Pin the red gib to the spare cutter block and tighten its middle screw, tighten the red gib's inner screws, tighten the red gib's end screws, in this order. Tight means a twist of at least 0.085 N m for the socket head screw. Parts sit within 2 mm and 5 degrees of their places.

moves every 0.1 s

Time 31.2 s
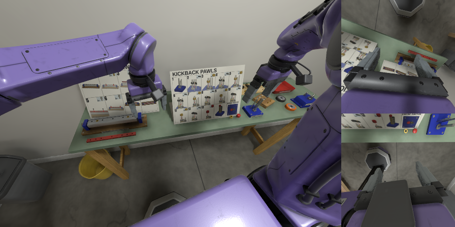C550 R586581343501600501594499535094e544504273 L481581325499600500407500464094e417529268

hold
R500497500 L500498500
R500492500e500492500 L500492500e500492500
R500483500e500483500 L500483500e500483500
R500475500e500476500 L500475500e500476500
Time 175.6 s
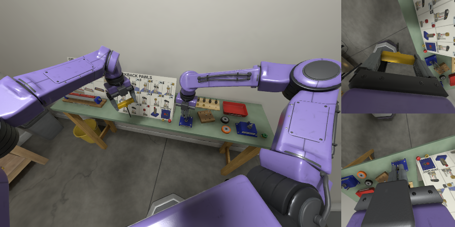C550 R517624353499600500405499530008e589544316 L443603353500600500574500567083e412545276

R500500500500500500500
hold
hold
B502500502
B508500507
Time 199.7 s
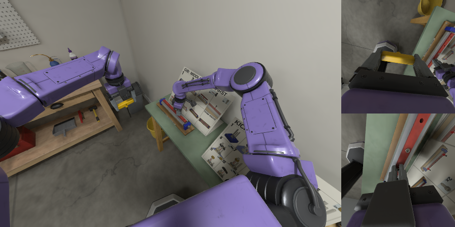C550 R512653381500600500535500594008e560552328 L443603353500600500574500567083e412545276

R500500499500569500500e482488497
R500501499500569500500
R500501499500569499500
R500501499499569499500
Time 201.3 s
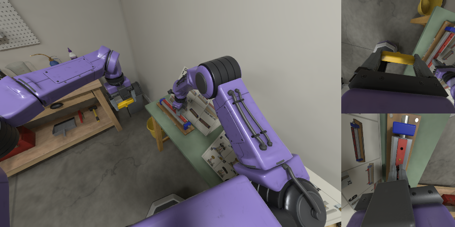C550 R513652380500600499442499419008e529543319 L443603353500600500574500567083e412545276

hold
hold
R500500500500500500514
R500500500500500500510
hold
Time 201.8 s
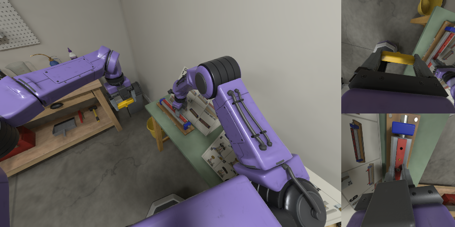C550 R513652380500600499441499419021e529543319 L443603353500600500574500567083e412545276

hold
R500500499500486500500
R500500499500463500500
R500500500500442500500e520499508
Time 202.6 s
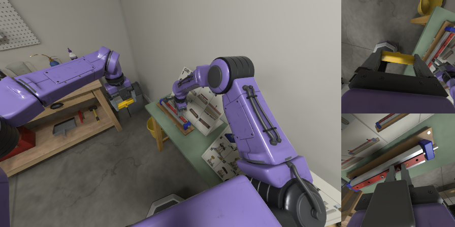C550 R514653380500600499542499409018e539543322 L443603353500600500574500567083e412545276

R500500499500431500500
R499500499500431500500e524507507
R500500500500431500500
R500500500500432500500
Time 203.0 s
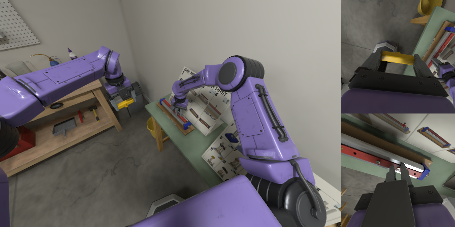C550 R514653381501600499594499466018e547545325 L443603353500600500574500567083e412545276

R500500501500431501500
R500500500500431500500e523512506
R500500500500431500500
R500500500500432500500
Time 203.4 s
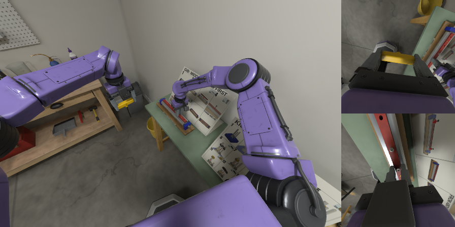C550 R513652381501600500585499552018e556549327 L443603353500600500574500567083e412545276

R500501500500432501500
R500500500500432501500
R500500499500431500500e517515503
R500500499501431500500
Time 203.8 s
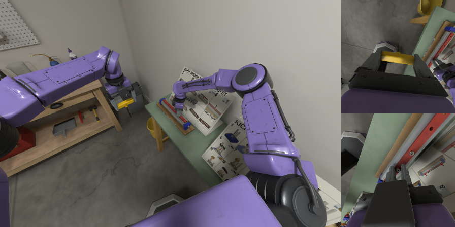C550 R512653381500600500502500600018e562554328 L443603353500600500574500567083e412545276

R500500500500431500500
R500500500500431500500e513516502
R500499500500431500500
R500500500500432501500
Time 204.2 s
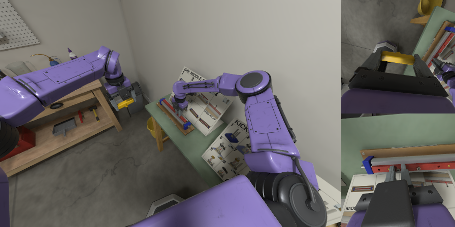C550 R512653380500600500423500564018e567560329 L443603353500600500574500567083e412545276

R500500500500432501500
R500500500500431501500e510514500
R500500500501431501500
R500500500500431500500
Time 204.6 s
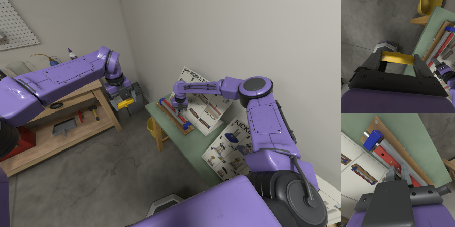C550 R513652380499600499402499481018e571565329 L443603353500600500574500567083e412545276

R500500500500431500500e506513500
R500499500500445500500
R500500499500469501500
R500500500500489500500
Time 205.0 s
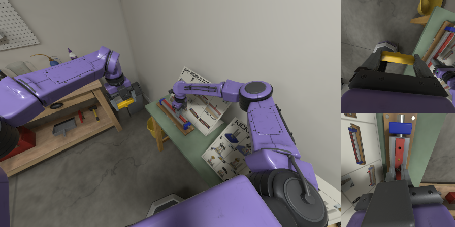C550 R513653380500600499436499423018e572569329 L443603353500600500574500567083e412545276

hold
R500500500500500500500
hold
hold
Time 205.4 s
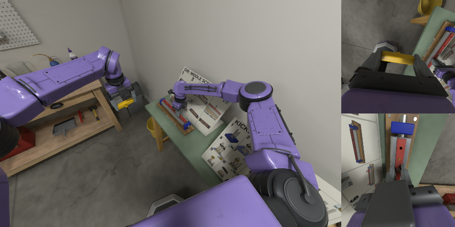C550 R513653380500600499440499420018e572569329 L443603353500600500574500567083e412545276

R500500499500500500482
hold
hold
hold
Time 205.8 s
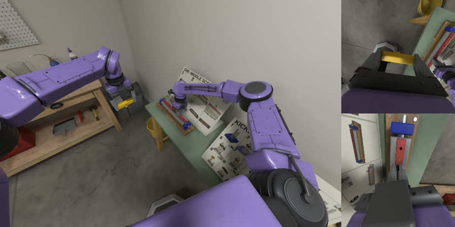C550 R513653379500600499440499420009e572569329 L443603353500600500574500567083e412545276

R500499500500514500500
R500499500500537500500
R499499500500557500500e495490500
R499499500500567500500
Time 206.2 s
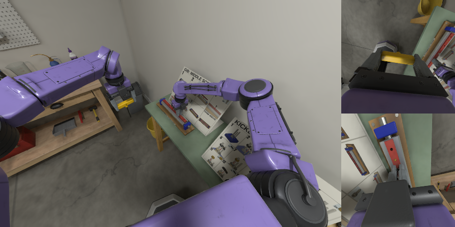C550 R513653380499600499409498459008e571566329 L443603353500600500574500567083e412545276

R499499500500569499500e494488499
R500499500500569499500
R500500500500569499500
R500500500500569499500e491487499
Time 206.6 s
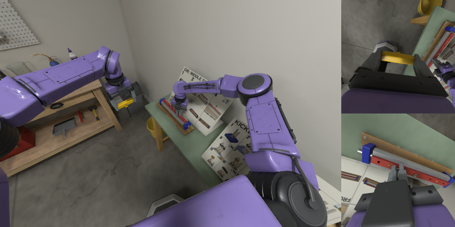C550 R512653380499600500407499536008e568562329 L443603353500600500574500567083e412545276

R500500500500569499500
R500500500500568499500
R499500500500568500500e488487499
R499500500500569500500
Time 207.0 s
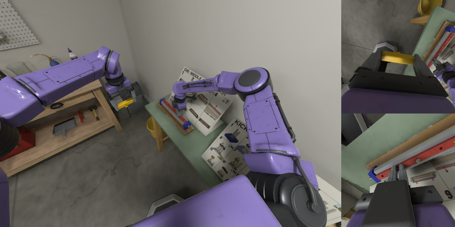C550 R512653381499600501480499598008e564557329 L443603353500600500574500567083e412545276

R500500500500569500500
R500500500500569500500
R500500500500569499500e483487497
R500500499499569499500
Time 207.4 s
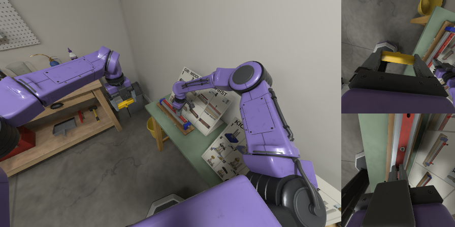C550 R513653381500600501564499577008e558551328 L443603353500600500574500567083e412545276

R500500499499569500500
R499500499500569500500
R499500500500568499500
R500501500500568499500e478492495
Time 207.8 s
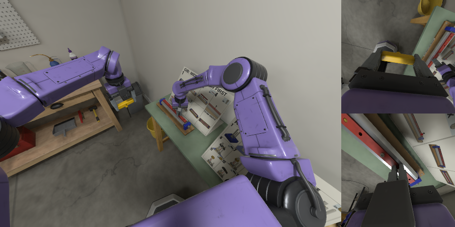C550 R513653381501600500600499498009e550547326 L443603353500600500574500567083e412545276

R500501500500569500500
R500501499500569500500
R500501499500569500500
R500501499500568499500
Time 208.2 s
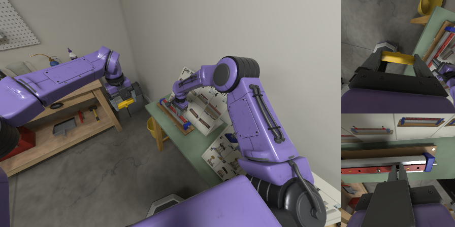C550 R514653381500600499570499428009e542544324 L443603353500600500574500567083e412545276

R500501499500569499500e478497493
R500501499500569499500
R499501499500569500500
R499500499500568500500
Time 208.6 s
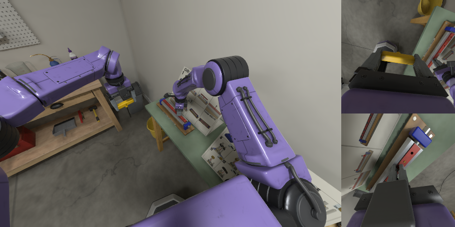C550 R514653380500600499477499403009e534543321 L443603353500600500574500567083e412545276

R499500499500555500500
R499500499500531500500
R499500499500511500500
hold
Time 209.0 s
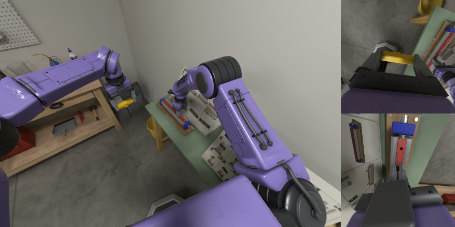C550 R513653379499600499441499419008e529543319 L443603353500600500574500567083e412545276

hold
R499500499499499500514
hold
hold
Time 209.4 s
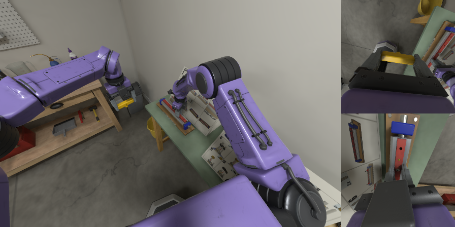C550 R513653379499600499441499419022e529543319 L443603353500600500574500567083e412545276

hold
R501499500
R501491500
R501481499500496500500
R500474495501483500500
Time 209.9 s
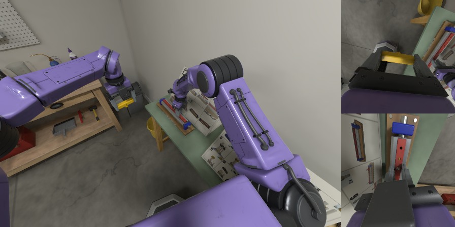C550 R513650379499600498443498418022e530541318 L443603353500600500574500567083e412545276

R499473489501469500500
R499475484500456500500
R499478481500449500500e522477492
R499480480499445500500e525479492
